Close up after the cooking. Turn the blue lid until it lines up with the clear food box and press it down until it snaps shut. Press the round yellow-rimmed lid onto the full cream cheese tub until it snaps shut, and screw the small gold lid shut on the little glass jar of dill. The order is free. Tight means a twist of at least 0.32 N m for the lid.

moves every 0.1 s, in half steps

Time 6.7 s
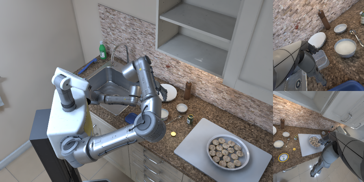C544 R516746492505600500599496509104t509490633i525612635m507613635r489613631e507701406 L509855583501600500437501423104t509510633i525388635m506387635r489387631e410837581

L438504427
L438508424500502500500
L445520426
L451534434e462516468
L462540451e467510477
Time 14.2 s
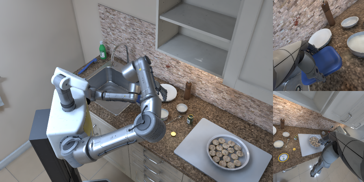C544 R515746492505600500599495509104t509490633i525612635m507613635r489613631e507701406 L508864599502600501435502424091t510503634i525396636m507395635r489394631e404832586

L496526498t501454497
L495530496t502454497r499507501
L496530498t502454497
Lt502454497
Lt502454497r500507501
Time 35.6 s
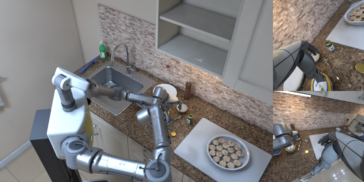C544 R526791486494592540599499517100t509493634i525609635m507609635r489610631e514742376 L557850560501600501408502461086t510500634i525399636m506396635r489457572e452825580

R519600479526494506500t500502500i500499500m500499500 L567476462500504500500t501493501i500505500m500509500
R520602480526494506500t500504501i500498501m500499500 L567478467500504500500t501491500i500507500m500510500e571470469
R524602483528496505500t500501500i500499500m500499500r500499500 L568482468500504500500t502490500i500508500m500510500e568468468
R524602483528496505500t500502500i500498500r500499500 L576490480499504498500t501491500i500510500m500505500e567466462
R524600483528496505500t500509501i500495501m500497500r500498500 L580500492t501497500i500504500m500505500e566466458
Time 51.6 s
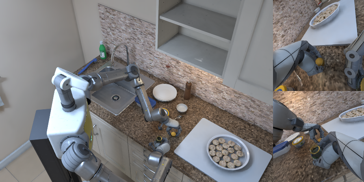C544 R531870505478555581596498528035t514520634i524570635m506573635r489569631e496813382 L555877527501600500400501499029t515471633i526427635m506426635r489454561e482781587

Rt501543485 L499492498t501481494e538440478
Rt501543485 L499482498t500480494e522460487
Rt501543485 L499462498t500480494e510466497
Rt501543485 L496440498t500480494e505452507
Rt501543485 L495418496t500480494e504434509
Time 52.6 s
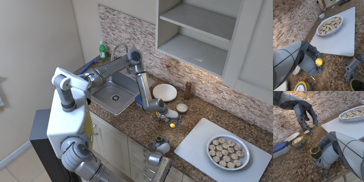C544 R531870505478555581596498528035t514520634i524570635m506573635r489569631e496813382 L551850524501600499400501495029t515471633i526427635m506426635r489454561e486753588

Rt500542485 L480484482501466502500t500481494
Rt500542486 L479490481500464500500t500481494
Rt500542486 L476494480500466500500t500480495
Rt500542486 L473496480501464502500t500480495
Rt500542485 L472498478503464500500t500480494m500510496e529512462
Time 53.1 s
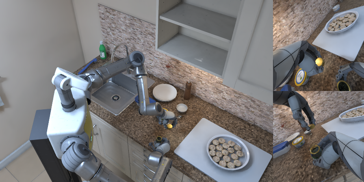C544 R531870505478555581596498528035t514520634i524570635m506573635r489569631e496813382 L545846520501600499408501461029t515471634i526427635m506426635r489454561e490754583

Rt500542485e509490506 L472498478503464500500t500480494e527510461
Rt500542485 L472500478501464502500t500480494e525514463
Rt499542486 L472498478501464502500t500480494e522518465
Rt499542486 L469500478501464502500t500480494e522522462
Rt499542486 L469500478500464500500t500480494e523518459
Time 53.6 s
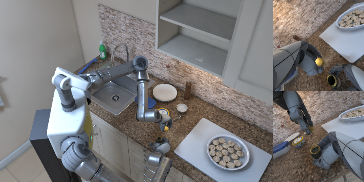C544 R531870505478555581596498528035t514520634i524570636m506573635r489569631e496813382 L538846514501600500426500433029t515471634i526427635m506426635r489454561e496758574

Rt499542485 L471502477502466499500t500480494
Rt499542485 L474500477503466500500t500480494
Rt499542486 L474500477501466502500t500480494
Rt499542486 L473502475500466500500t499480494
Rt499542486 L472504478500476500500t499480494
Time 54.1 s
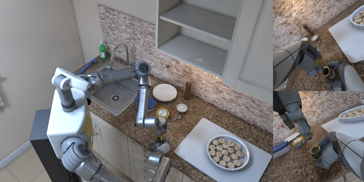C544 R531870505478555581596498528035t514520634i524570636m506573635r489569631e496813382 L532846508501600500450501413029t515471634i526427635m506426635r489454561e500763565

Rt499542485 L473504480t499480494
Rt499542485 L480504485501498502500t499480494
Rt499542486 L488502494t499480494
Rt498542486 Lt499480494
Rt498542485 Lt499480494
Rt498542485 Lt499480494
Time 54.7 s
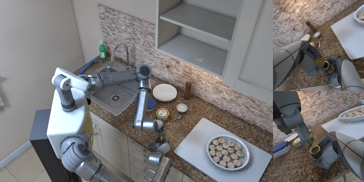C544 R531870505478555581596498528035t514520634i524570636m506573635r489569631e496813382 L528847506501600501455501411029t515471634i526427635m506426635r489454561e501766563

Rt498542485 L499502498t499480494
Rt498542485 L499508498504500499500t499480494
Rt498542485 L498514497506500498500t499480494
Rt498542485 L497518495506500498500t499480494e506510481
Rt498542485 L498518497506500498500t499480494e507510478
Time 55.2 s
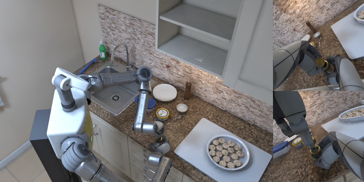C544 R531870505478555581596498528035t514520634i524570636m506573635r489569631e496813382 L528850505501600504455504411029t515471634i526427635m506426635r489454561e502768560

Rt498542485 L498514497506500498500t499480494
Rt498542485 L498510497t499480494
Rt498542485 L499504498502500499500t499480494
Rt497542485 Lt499480494
Rt497542485 Lt499480494
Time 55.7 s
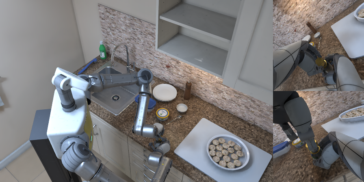C544 R531870505478555581596498528035t514520634i524570635m506573635r489569631e496813382 L528853505502600507455508411029t515471634i526427635m506426635r489454561e503769557

Rt497542485 Lt499480494
Rt497542485 Lt499480494
Rt497542485 L500500500t499480494
Rt497542485 L501502502t499480494
Rt497542485 L501504502t498480494
Rt497542485 L500504500t498480494
Rt497542485 L498504501t498480494
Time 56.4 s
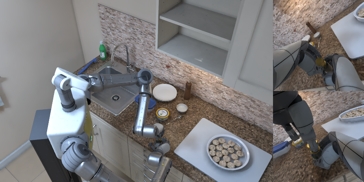C544 R531870505478555581596498528035t514520634i524570635m506573635r489569631e496813382 L529854505502600507455507411029t515471634i526427635m506427635r489454561e503770557

Rt497542485 L498504501t498480494
Rt497542485 L498504501t498480494
Rt497542485r500493497 L497504500t498480494
Rt496542485 Lt498480494
Rt496542485 Lt498480494
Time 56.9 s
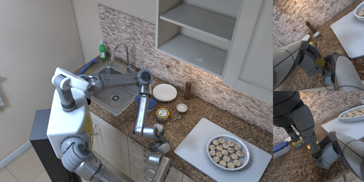C544 R531870505478555581596498528035t514520634i524570635m506573635r489569631e496813382 L529855505502600507455507411029t515472634i526427635m506427635r489454561e503771557

Rt496542485r500494498 Lt498480494
Rt496542485 Lt498480494
Rt496542485 Lt498480494
Rt496542485 Lt499474491i498513496m500513495
Rt496542485 L497502500t499473491i498514496
Rt496542485 L496506501t499471491i498515496m500515495
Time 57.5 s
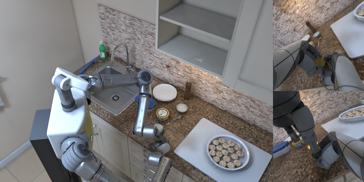C544 R531870505478555581596498528035t514520634i524570635m506573635r488569631e496813382 L529856505502600507455507411028t515471633i526427635m507427634r489454561e503771557

Rt496542485 L497506500t499471491
Rt495542485 L497506500t499472491
Rt495542485 Lt499474491i498514496m500513495
Rt495542485m500485494 L498508501500512500500t501464486i497519494m499518493
Rt495542485 L498508501500536503500t501462484i497520493m499520492
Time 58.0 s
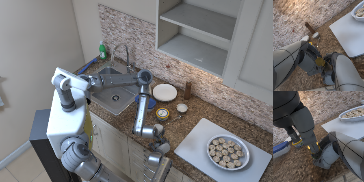C544 R531870505478555581596498528035t514520634i524570636m506573635r488569631e496813382 L529856505503600507449508414028t515471634i526428635m506427634r489454561e502771557

Rt495542485i498476491 L498508501499562506500t501462484e494474526
Rt495542485 L498508501499582506500t501462484i497521493e491460539
Rt495542485 L498508501499594506500t501462484i497520493e484454550
Rt495541485 L498508501499598506500t501461484e475458562
Rt495541485 L500508503499598506500t501461484e469460566
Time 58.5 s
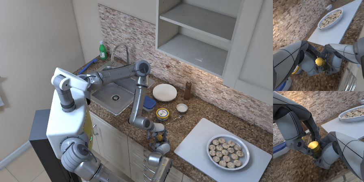C544 R531870504478555581596498527035t514520633i526570636m506573635r489569631e497812382 L528856505502600506405504468027t515471634i526428635m506427634r489454561e499760568

Rt495541485 L500508503497598507500t501461483e467462563
Rt495541486 L498506501497600507500t501461483e467460560
Rt494541486 L498506501497600507500t501461484i497519494
Rt494541485 L498508501496598505500t501461484e473474539
Rt494541485 L498508501496598505500t501461484
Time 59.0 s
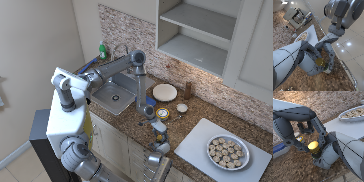C544 R531870504478555581596498527035t514520633i526570636m506573635r489569631e497812382 L528856505501600505416498555027t515472634i526429635m506428634r489454561e492748581

Rt494542485 L498508501497598507500t501461484
Rt494542485 L498508501497600507500t501461484
Rt494542485 L498508501497598507500t501461484
Rt494542485 L497508500499598508500t501461484
Rt494542485 L499508498499598508500t501461484
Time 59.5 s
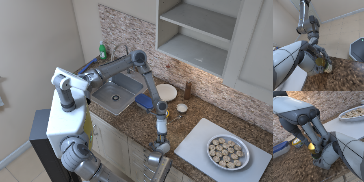C544 R531870505478555581596498527035t514520633i526569635m506573635r488568631e496813382 L528856507499600504501496600027t515472634i526428635m506428634r489454561e493746578

Rt494542486 L498508497499598508500t501461484
Rt494542485 L496508498500598507500t501461484
Rt494542485i496478491e505494504 L498508497500598507500t501461484e539542423
Rt494542485 L496508498500598507500t501460484e538546419
Rt494542485 L496508498502598506500t501461484e533536412
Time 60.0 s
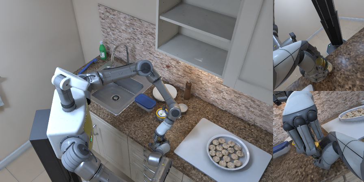C544 R531870505478555581596498527035t514520633i525569635m506573635r488568631e496813382 L529856506497600505573499568027t515472634i526428635m506428634r489454561e503753561

Rt494542485i498477491r501495499 L496508498502598506500t501460483e529534410
Rt494542486 L496508498503600508500t501460483e524530409
Rt494542486i497478492 L496508498503598508500t501460483e519520410
Rt494542485 L496506498503598505500t501460483
Rt494542486 L496508501502598506500t501460483
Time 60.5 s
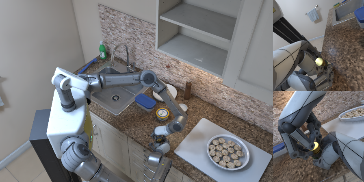C544 R531870505478555581596497527035t514519633i526569635m507572635r489568631e496813382 L529857506498600507599503484027t515472634i526428635m506428634r489454561e508756540

Rt494543485 L496506501502600506500t501461483e507504441
Rt494543485m500486495 L496506501502578503500t501461484
Rt494543485 L496506501501540502500t500461483
Rt494543485r500496499 Lt500461484i498521493
Rt494544485 Lt500461484
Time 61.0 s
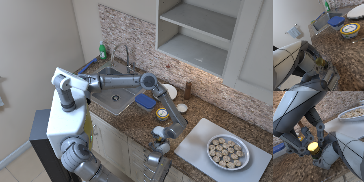C544 R531870505480555581597498526035t513519634i526568635m507572635r489568630e494815382 L529857505499600509578506438027t515472634i526428635m506428634r489454561e509754533

Rt494544485 Lt500461484m501518493
Rt495523495i498489497m500493498r500498500 L496504501500502500500t500461484
Rt500500499i500499500m500499500r500500501 L496502501500494500500t500461484
Rt500500499i500501500m500501500r500501500 L498502501500492500500t500461484
Lt500461483
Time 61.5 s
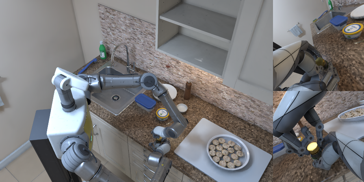C544 R531870504479555581597498526040t513516633i526570636m507573635r489567630e495815381 L529857506498600509581507442027t515471634i527428635m507428635r489454561e509755533

Rt500501500i500500499m500501499r500502500 Lt500461483
Ri500500499m500501500r500502500 Lt500461483
Rt499497500i500504500m500505500r501507501 Lt500461484m499518492
Ri499512500m500509501r501514501 Lt500461484
Rt499496501i499516500m499511501r500517501 Lt500461484
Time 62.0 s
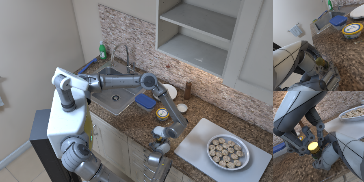C544 R531870505478555581596498528051t513513633i525580635m507581635r489580631e496813382 L529857506498600509581507442027t515471633i527428635m508427635r489454561e509755533

Rt499495501i499513500m499510500r499514500 Lt500461483
Rt499494500i500510500m499510500r499511500 Lt500461484
Rt499492500i500509500m500510500r500509500 L496500501t501461484
Rt499495500 Lt501461484
Rt500499500r500503500 Lt501461484
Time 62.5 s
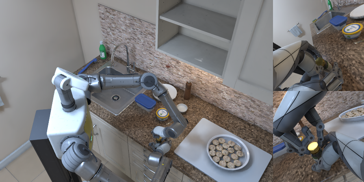C544 R531870505478555581596498528075t511505634i525596635m507596636r489596631e496813382 L529857506498600509581506441027t515471633i527428635m508427635r489454561e509755533

Lt501461484
Lt501461484
R498496494 L497496500t501461484
R503494483 L497486500t501461484
R508492467 L506466508497508500500t501461484
R512490452 L523442518492526499500t501461484
R515484442 L543442536489546498500t501461484i495521493
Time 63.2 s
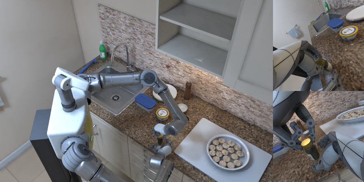C544 R533869498478555581596498527075t511505634i525597635m507596636r489597631e498808377 L532850507500600506575504434027t515471633i527428635m508427635r489454561e509748536

R518474433 L561458555493558500500t501461484
R521466426 L573478568497564500500t501461484
R525458421 L581490572499564498500t501461484
R522458428 L584498570502562499500t501461483
R517466444 L586502569502560499500t501461483
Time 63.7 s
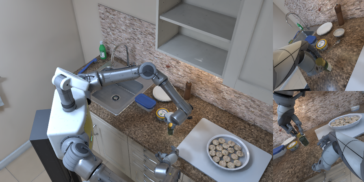C544 R539861480479555581596497527075t511505634i525597635m507596636r489597631e503787365 L550844522501600501533501406028t515471633i525428635m508427635r489454561e508741541

R508478467 L584502570500562497500t501461484i497521493e497514527
L584500573500562497500t501461484e494516536
R496496501 L581500572500562497500t501461484e494516536
L580502571500564497500t501461483e493514535
L579512566499556496500t501461483
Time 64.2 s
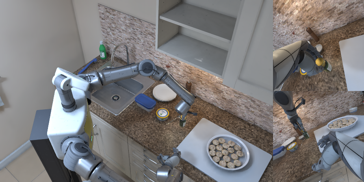C544 R541857474478555581596498527075t511505634i525597635m507596636r489597631e505781363 L575846541500600500471500404028t515471633i525428635m508427635r489454561e506743550

L578528565499538496500t501461484
L563540553500520497500t501461484
L540546535500508497500t501461484
L520538518t501461483
L505526507t501461483
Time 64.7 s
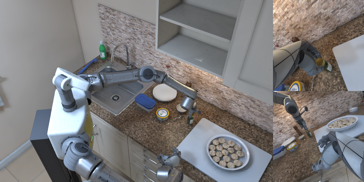C544 R541857474478555581596498528075t511505634i525597635m507596636r489597631e505781363 L589854553500600500453500412028t515471634i525428635m508427635r489454561e506758551

L497512500t501461484
L496502498t501461484
L497502500500500497500t501461484
Lt501461484
Lt501461484
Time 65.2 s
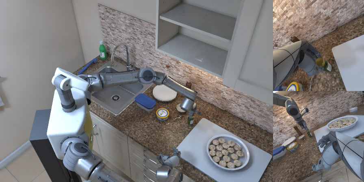C544 R541857474478555581596498528075t511505634i525597635m507596636r489597631e505781363 L590857553502600500453501412028t515471634i525428635m508427635r489454561e506759551

L496502501t501461484
Lt500469489i498516495m499514495
Lt500489498i499505499m500505499
Lt500501500i500499500m501500500
Lm500499500
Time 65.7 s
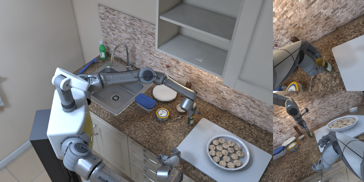C544 R541857474478555581596498528075t511505634i525597635m507596636r489597631e505781363 L590857553502600500453502412030t515474634i526427635m507427635r489454561e506759551

Li500499500m500499500
Lt500499500i500499500m500499500
Lt500502500i499497500m500497500
Lt499506500i499493500m500493500r500501503
Lt498510500i500491500m500489500r500502506
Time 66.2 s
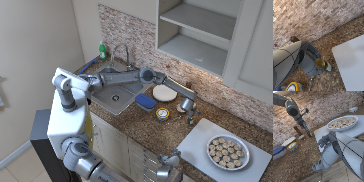C544 R541857474478555581596498528075t511505634i525597635m507596636r489597631e505781363 L590857553502600500453501412042t514478634i525421636m507420635r489454563e506760551

Li501492500m500491500r500503507
Lt499504500m499496500r500501506
Li500498500r500500504
Lr500500503
L496486501
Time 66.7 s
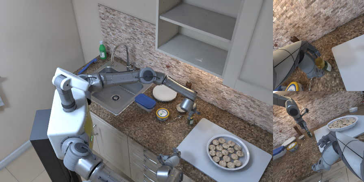C544 R541857474478555581596498528075t511505634i525597635m507596636r489597631e505781363 L590857553502600500453501412054t513484634i525415636m507414635r489456571e506760551

L494474499
L491460494
L482450488
L464438474
L444434459
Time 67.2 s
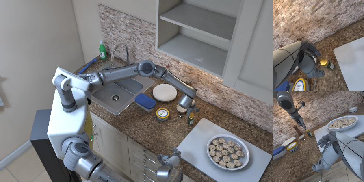C544 R541857474478555581596498528075t511505634i525597635m507596636r489597631e505781363 L585845549503600500453502412054t513484634i525415636m507414635r489457571e505747554

L430436447
L427444442
L438458451
L453470465
L474484484
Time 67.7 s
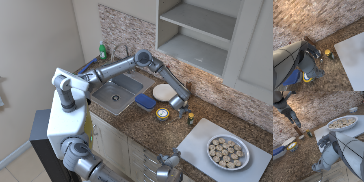C544 R541857474478555581596498528075t511505634i525597635m507596636r489597631e505781363 L569833537503600500453502412054t513484634i525415636m506414635r489457571e502729555

L489496495
hold
hold
hold
hold
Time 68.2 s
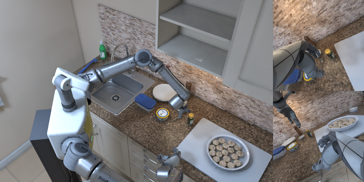C544 R541857474478555581596498528075t511505634i525597635m507596636r489597631e505781363 L569833537502600500453501412054t513484634i525415636m506414635r489457571e502729555

hold
hold
hold
hold
hold
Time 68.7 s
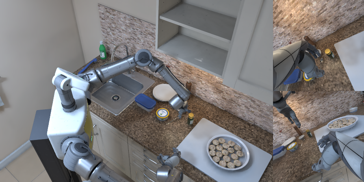C544 R541857474478555581596498528075t511505634i525597635m507596636r489597631e505781363 L569833537502600500453501412054t513484634i525415636m506414635r489457571e502729555

hold
hold
hold
hold
hold
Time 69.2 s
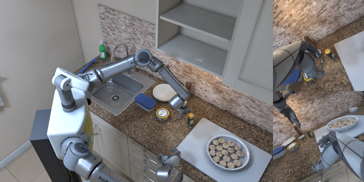C544 R541857474478555581596498528075t511505634i525597635m507596636r489597631e505781363 L569833537502600500453501412054t513484634i525415636m506414635r489457571e502729555

done
